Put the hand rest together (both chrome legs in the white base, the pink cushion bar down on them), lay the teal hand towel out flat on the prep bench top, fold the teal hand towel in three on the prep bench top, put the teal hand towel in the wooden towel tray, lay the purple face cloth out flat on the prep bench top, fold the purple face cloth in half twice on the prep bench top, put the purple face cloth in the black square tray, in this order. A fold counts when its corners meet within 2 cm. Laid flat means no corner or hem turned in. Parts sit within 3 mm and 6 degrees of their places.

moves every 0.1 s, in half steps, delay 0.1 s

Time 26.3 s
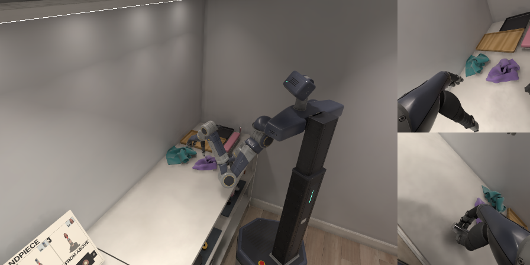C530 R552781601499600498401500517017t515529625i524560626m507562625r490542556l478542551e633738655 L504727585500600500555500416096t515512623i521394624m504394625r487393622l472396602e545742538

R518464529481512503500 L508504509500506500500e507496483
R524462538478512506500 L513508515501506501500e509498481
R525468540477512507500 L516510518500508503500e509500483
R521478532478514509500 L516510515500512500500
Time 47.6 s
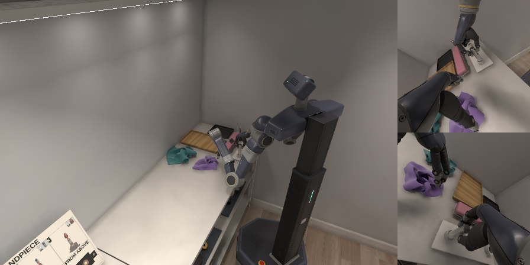C530 R583769659500600500420500560013t515530624i524558625m506559625r490543556l478542551e672751664 L544764631500600500463500407096t515512623i521394624m504394625r487393622l472396602e558754549

R500506500
R500508500
R501510499
R503514500
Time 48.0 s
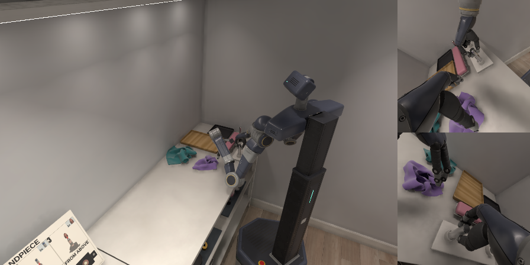C530 R582771659500600500420500560013t515530624i524558625m506559625r490543556l478542551e673752663 L544764631500600500463500407096t515512623i521394624m504394625r487393622l472396602e558754549

R504514499
R504512499
R504510499
R504510499
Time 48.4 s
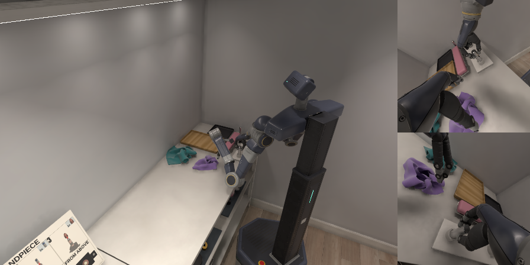C530 R583774659500600500420500560013t515530624i524558625m506559625r490543556l478542551e674753662 L544764631500600500463500407096t515512623i521394624m504394625r487393622l472396602e558754549

R504508499
hold
hold
Rt503521492i497490496m500490495
Rt504533485i496484493m500484492
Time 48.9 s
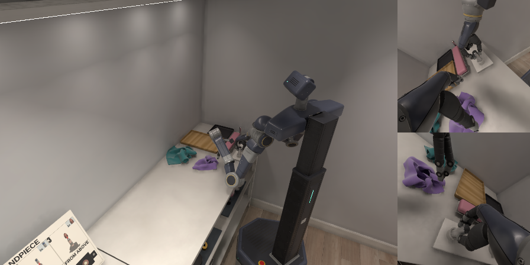C530 R583775659500600500420500560013t515530624i524558625m506559625r490543556l478542551e675754661 L544764630500600500463500407096t515512623i521394624m504394625r487393622l472396602e558754549

R503502500t505539480i496480491m499481490e500496506
R503504497
R503508497
R504512499m496479489
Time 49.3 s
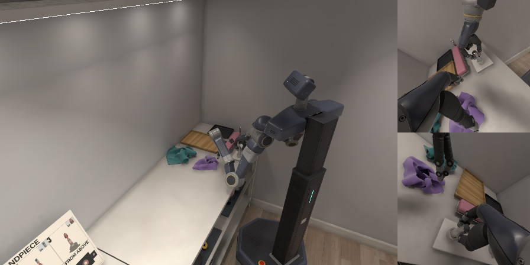C530 R583775660500600500420499560012t515531624i527557625m509560626r490543556l478542551e675753661 L544764631500600500463500407096t515512623i521394624m504394625r487393622l472396602e558754549

R504516499
R503520497
R503522500
R503524500500500497500t506535482i492483492
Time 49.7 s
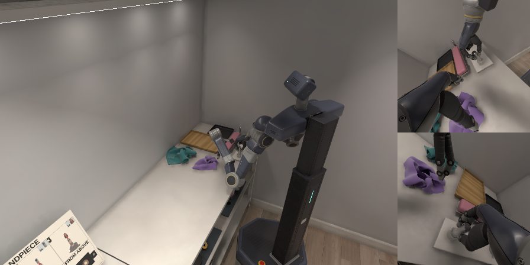C530 R583776659499600501420499560009t514534623i528556625m505560626r490543556l478542551e676754661 L545763630500600501463500407096t515512623i521394624m504394625r487393622l472396602e558754549

R503526500
R504526502
hold
hold
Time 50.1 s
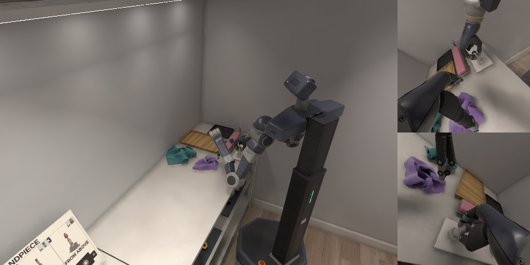C530 R583776659498600501420498560010t513534623i525558625m504560625r490543556l478542551e676754660 L545763630500600501463500407096t515512623i521394624m504394625r487393622l472396602e558754550

hold
R506520503t505529487i496483493m501483491
R506514503t504524491i497486495m501485493
R504510502t504521493i497488496m501487494
R504506502t503518494i497489496m500488495
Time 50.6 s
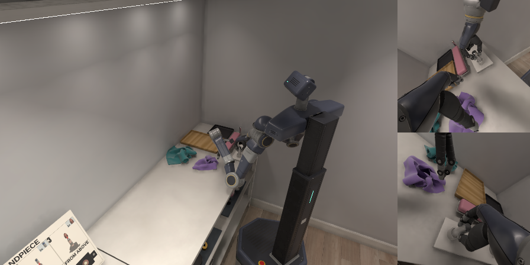C530 R583776659499600501420499560011t514533623i525559625m506560625r490543556l478542551e676754660 L544764630500600500463500407096t515512623i521394624m504394625r487393622l472396602e558754550

R504502502t502517495m500490496
R504500499t502516495i497490496m500491496
R503498500t501515496i497491497
R501496499t501514496m500492497
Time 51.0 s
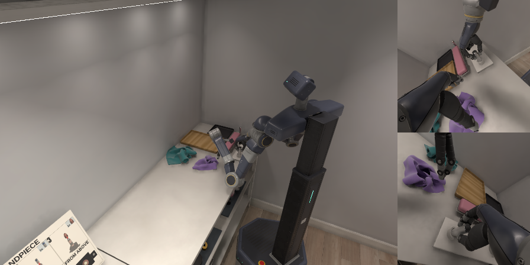C530 R583776659500600501420500560012t515532624i525559625m506560625r490543556l478542551e676754661 L544764631500600500463500407096t515512623i521394624m504394625r487393622l472396602e558754550

R501494499
R500494500t501514496i498491497
Rm500493497
Ri498492497
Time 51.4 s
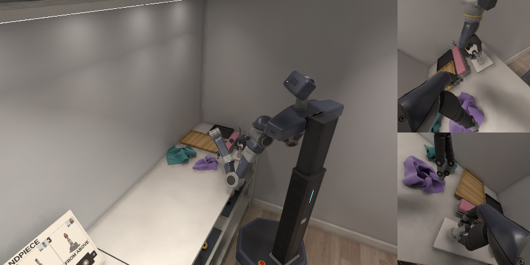C530 R583775659500600501420500560013t515531624i525560626m505559626r490543556l478542551e675753661 L544763631500600500463500407096t515512623i521394624m504394625r487393622l472396602e558754550

hold
Rt501513496
hold
R501500499
R503502497
R503504497
R501506499
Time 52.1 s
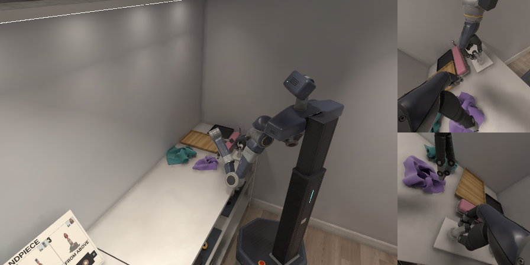C530 R583776659500600501420500560013t515532624i525560626m505560626r490543556l478542551e675753661 L544763631500600500463500407096t515512623i521394624m504394625r487393622l472396602e558754549

hold
R503502500
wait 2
Rt500507498i499496499m500497499
Rt500501500i500500501m500499500
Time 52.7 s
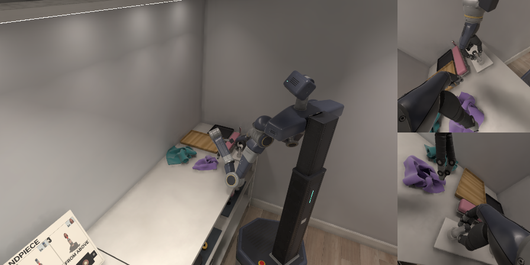C530 R583776659500600501420500560013t515532624i525560625m505559625r490543556l478542551e675754661 L544764631500600500463500407096t515512623i521394624m504394625r487393622l472396602e558754549

Rt500499500i500502500m500502500
Rt500497500i500502500m500503500
Rt500497500i500503499m500504500
Rt500492500i500510499m500510500r500499502l500499501
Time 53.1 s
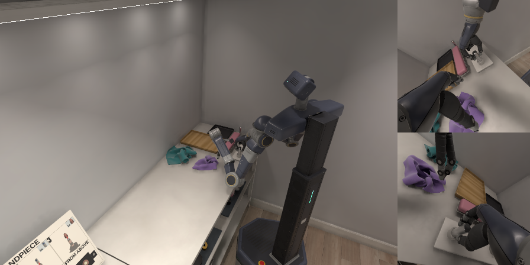C530 R583776659500600501420500560017t515529624i525562626m505561626r490543556l478542551e675754661 L544764631500600500463500407096t515512623i521394624m504394625r487393622l472396602e558754549

Rt500485500i499517499m500517499r500499504l500499504
Rt500488500m501514500l500499503
Ri499508500r500499506l501499505
Rl500500503
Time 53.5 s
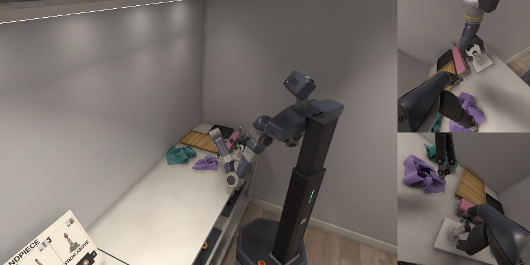C530 R583777659500600501420500560045t514517624i524577625m505577625r490542560l478540554e675754660 L544763631500600500463500407096t515512623i521394624m504394625r487393622l472396602e558754549

Rr500499505l500500503
Rr500500502l500500502
Rr500500502
hold
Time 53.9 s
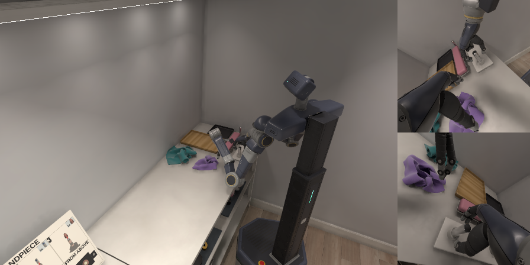C530 R583777659500600501420500560049t514514624i524579625m506579626r490541565l478540558e675754660 L544764631500600500463500407096t515512623i521394624m504394625r487393622l472396602e558754549

hold
R501490499t501503500i500499500m500498499l501499501
R501478499t501508500i500497500m500496499r500500498l501499500
R503462500t501503500i500499500m500498500r500499500l501499501e485486522
R504448504t500499500i500499500m500500501
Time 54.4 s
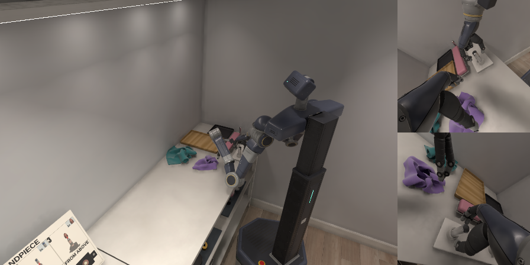C530 R583774659500600501420500560045t515517624i524578625m506577625r490541566l479539559e674753661 L544764631500600500463500407096t515512623i521394624m504394625r487393622l472396602e558754549

R506442524504500499500r500500501
R509446546507498496500m500501500
R512462562509496492500
R512482573512498492500
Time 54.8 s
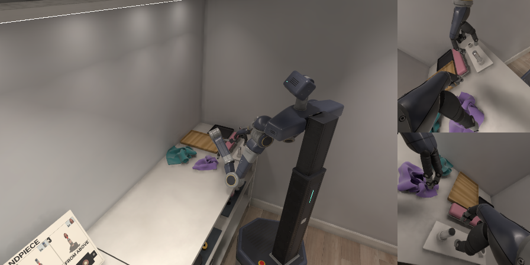C530 R584763665501600504420499560045t515517624i524577625m506577626r490540566l479539560e671748668 L544764631500600500463500407096t515512623i521394624m504394625r487393622l472396602e558754549

R512492578512498492500e514476530
R513494580513498491500
R514496579513498491500
R516496577512496492500
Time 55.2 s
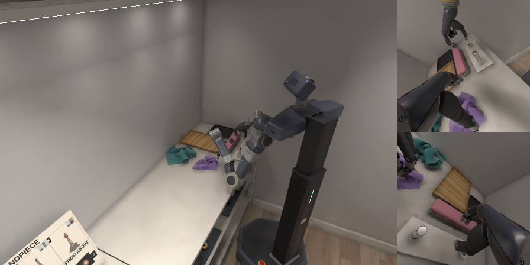C530 R586760682509599512419500558046t515516624i524577625m506577625r490540566l479539560e673743675 L544764631500600500463500407096t515512623i521394624m504394625r487393622l472396602e558755549

R516496577513496494500
R516496577513498494500
R513498577512498492500
R512498578513498491500e509474522
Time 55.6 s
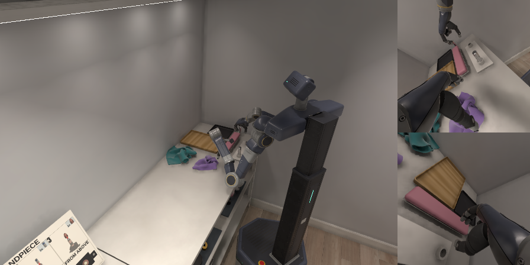C530 R590759700514597522417499556046t515516624i524577625m506577625r490540566l479539560e677739678 L545763631500600500463500407096t515512623i521394624m504394625r487393622l472396602e558755549

R512500578515498492500
R512504578513498494500
R512510576509498495500
R512518573506498497500
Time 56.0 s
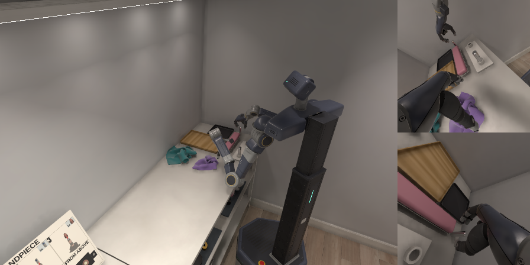C530 R592760718520593531416500555046t515516624i524577625m506577625r490540566l479539560e678735682 L544764631500600500463500407096t515512623i521394624m504394625r487393622l472396602e558754549

R512520567504498499500
R514518557503498500500
R511512539503498500500
R506506522
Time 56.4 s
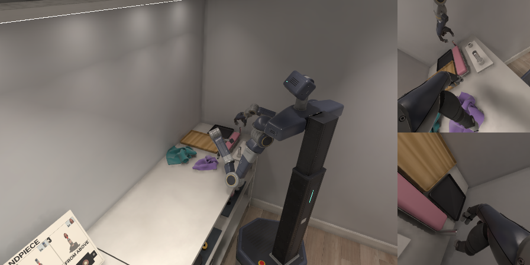C530 R595764734522592534416500553046t515516624i524577625m506577625r490540566l479539560e680733683 L545764631500600500463500407096t515512623i521394624m504394625r487393622l472396602e558754549

R502502509e503492506
hold
hold
hold
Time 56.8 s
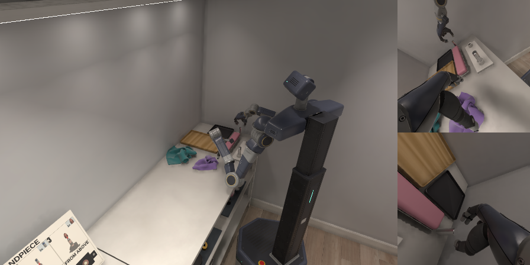C530 R595765737522591535415500553046t515516624i524577625m506577625r490540566l479539560e680732684 L545764631500600500463500407096t515512623i521394624m504394625r487393622l472396602e558755549

hold
hold
R500498497
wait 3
R501500501t500505500i500495500m500495500
R503504503
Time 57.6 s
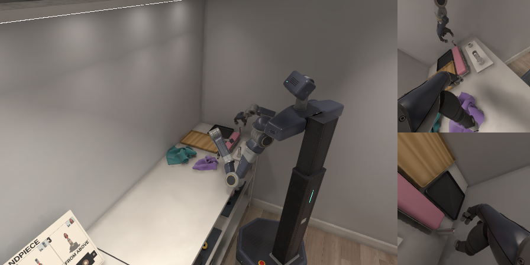C530 R595765737521591535415500553046t515516624i524577625m506577625r490540566l479539560e680732684 L545763631500600500463500407096t515512623i521394624m504394625r487393622l472396602e558755549

R503512506t500501500i499500500m500499500
R504520510t500505499i500498500m500498499r500500499l500501499
R505528512t500501500i500499500m500499500r501500500l500501500
R505534509t500504500i500497500m500497500r500500499l500500499
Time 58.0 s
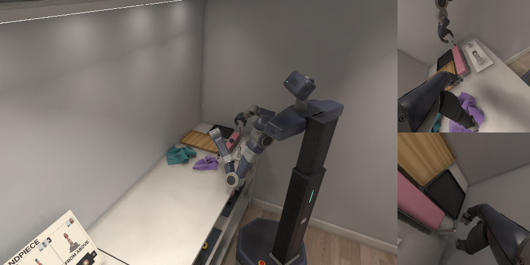C530 R595768739522591535415500553039t515520624i523574625m506574625r490540566l479539560e680733684 L545763631500600500463500407096t515512623i521394624m504394625r487393622l472396602e558755549

R504534504t501508499i500495499m500495499r500500497l500500498
R503528503t500499500i500500501m500501500r499500500l500499500
R500520500i500501500m500502500r500500501l500500501
R501510499
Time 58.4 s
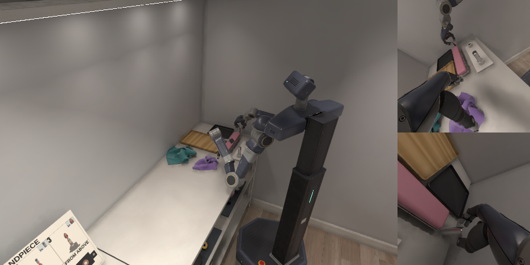C530 R596775740522591535415500553028t516526623i524570625m506570625r490540564l479539558e680735682 L545763631500600500463500407096t515512623i521394624m504394625r487393622l472396602e558755549

R501502499i500501500
hold
hold
R503504497t500501500i500499500
R504506496t500506499i500497499m500497499r500500499l500500499
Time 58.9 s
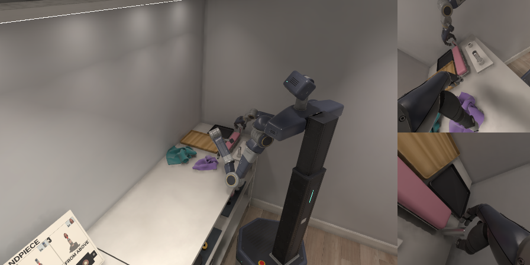C530 R596776740521591535415500553036t515521624i524572626m506573625r490540566l479539560e680736681 L545763631500600500463500407096t515512623i521394624m504394625r487393622l472396602e558755549

R504504496t500501500i500499500m500499500r500500501l501500500
Rt500505500i500497500m500498500r500500499l500500499
Rt500500501i500499501m500498501r500500501l500500501
Rt500502500i500498500m500498500r500500499l499500500
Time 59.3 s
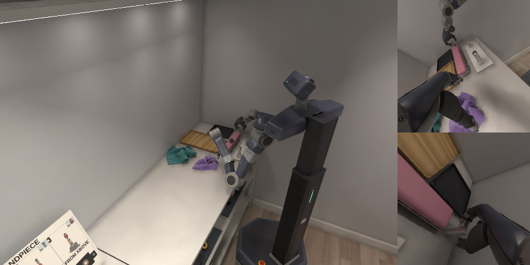C530 R596778740521591535415500553031t515524624i524570625m506571625r490540566l479539559e681736681 L545763631500600500463500407096t515512623i521394624m504394625r487393622l472396602e558755549

Rt500502500i500496500m500497500r500500501l500500501
Rt500504500i500494500m500495500
hold
Rt500503500i500494499m500496500
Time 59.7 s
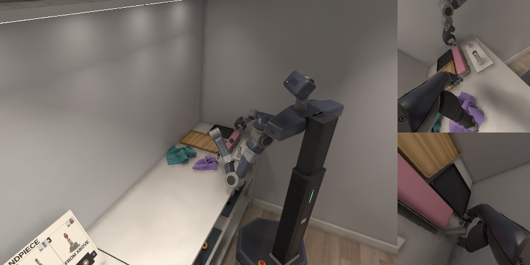C530 R596778740521591535415500553024t515527624i524566626m506567625r490540566l478539560e681736681 L545763631500600500463500407096t515512623i521394624m504394625r487393622l472396602e558755549

Rt500503500i500494500m500495500
Rt500503500i500494500m500495500
Rt500499500i500501500m500495500
Rt500503499i500498499m500499499
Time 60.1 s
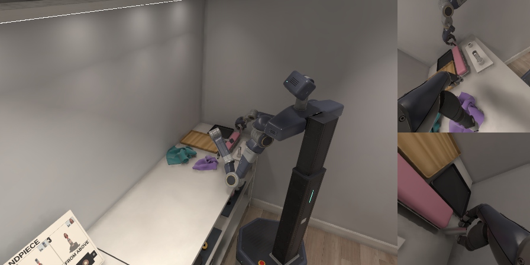C530 R596778740521591535415500553017t515529625i524560626m506562625r490540566l479539560e681736681 L545763631500600500463500407096t515512623i521394624m504394625r487393622l472396602e558755549

Rt501508498i499496499m500499499r500500498l500500498
Rt501511497i499494498m500498498r500500497l501500497
Rt500508498i499496499m500498499
Rt500508498i499495498m500496498r500500497l501501497
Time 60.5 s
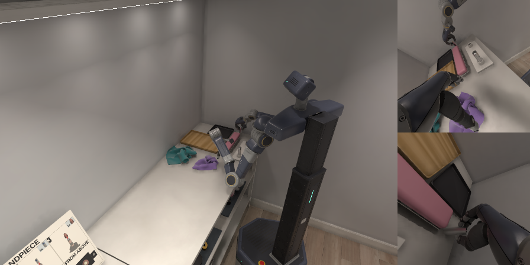C530 R596778740521591535415500553016t515530624i524560626m506562625r490540565l479539558e681736681 L545764631500600500463500407096t515512623i521394624m504394625r487393622l472396602e558755549

R500492497t501509498r500500497
R502484496i499494499l500500498
R502472493t501510498r500500497l500500498
R505462490i499494498l500500498
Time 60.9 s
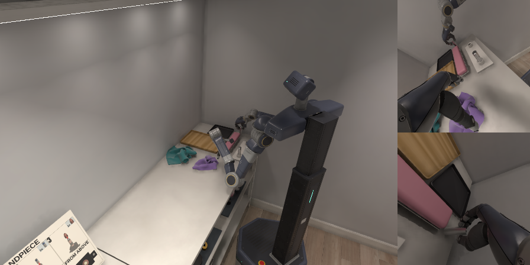C530 R596776739521591535415500553015t515530624i524560626m506561625r490540561l479540555e681736681 L545764631500600500463500407096t515512623i521394624m504394625r487393622l472396602e558755549

R512458481r500501497l500501498
R520460471t501511497l500501498e521496502
R527468462t502512497i499494498m500495499r500501498l500501498
R531474456t502513496i499493498m500495498
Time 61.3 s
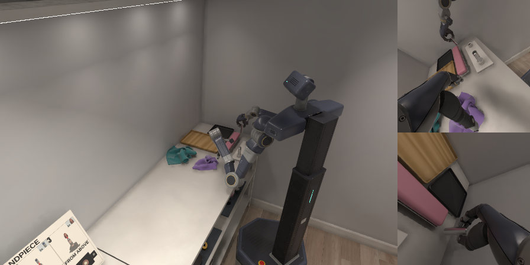C530 R598768736521591535415499553015t515530624i524559625m506561625r490541558l479541553e683735682 L545764631500600500463500407096t515512623i521394624m504394625r487393622l472396602e558755549

R528480453r500501499l500501499
R527484452
R521488446m499494498r499501499
R516492443e513510488
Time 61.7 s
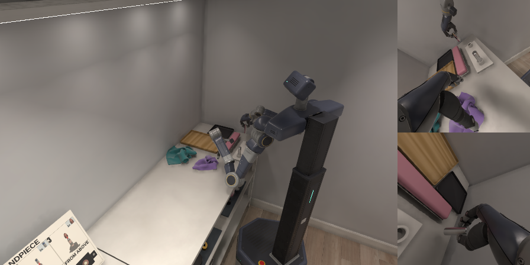C530 R604763726521591535415499553015t515531624i524560626m507561625r490542557l478542551e689738679 L545763631500600500463500407096t515512623i521394624m504394625r487393622l472396602e558755549

R507494442
R501496445
R497498446
R494500449
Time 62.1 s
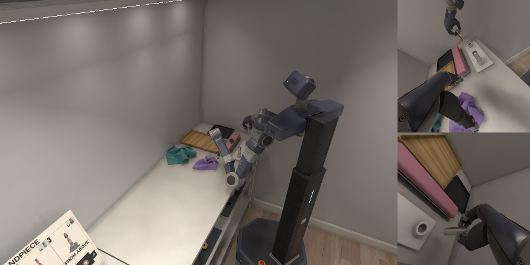C530 R606762713521591535415499553015t515531624i524560626m506561625r490542556l478542551e691741675 L545763631500600500463500407096t515512623i521394624m504394625r487393622l472396602e558754549

R494502452
R494502457
R495502467
R497500479
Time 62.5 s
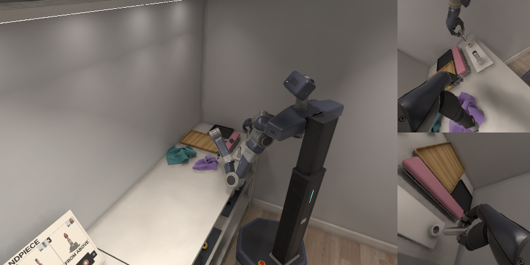C530 R605763703521591535415499553014t515531624i524560626m506561625r490542556l478542551e689744673 L545764631500600500463500407096t515512623i521394624m504394625r487393622l472396602e558754549

hold
hold
hold
hold
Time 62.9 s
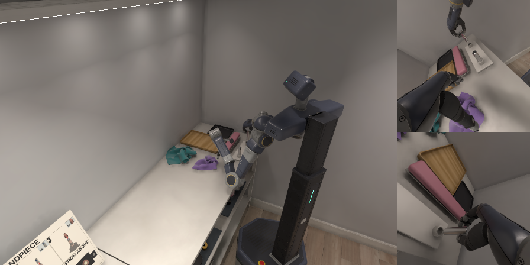C530 R604763700521591535415500553014t515531624i524560626m506561625r490542556l478542551e688744673 L545764631500600500463500407096t515512623i521394624m504394625r487393622l472396602e558754549

R501502499
R503504497
R504508496499500501500
R504510496498500504500t501512497i498492497r500501499
R503514497498500504500
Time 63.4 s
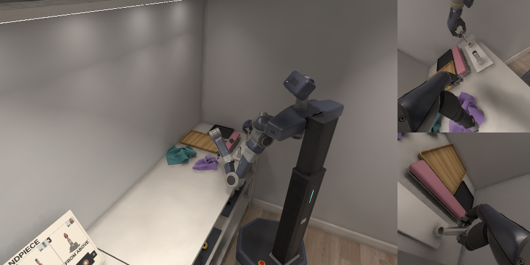C530 R604764700521591534415500553014t515531624i524560626m506561625r490542556l478542551e688745672 L544764631500600500463500407096t515512623i521394624m504394625r487393622l472396602e558754549

R504514499497500503500
R504512499497500503500e512502495
R501510499498500504500
R501508499
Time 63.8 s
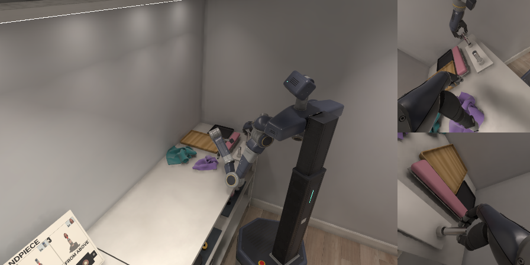C530 R605767700519593533415498553015t515530624i524559625m506561625r490543556l478542551e691747670 L545763631500600500463500407096t515512623i521394624m504394625r487393622l472396602e558754549

hold
R501500499
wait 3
R501500501
hold
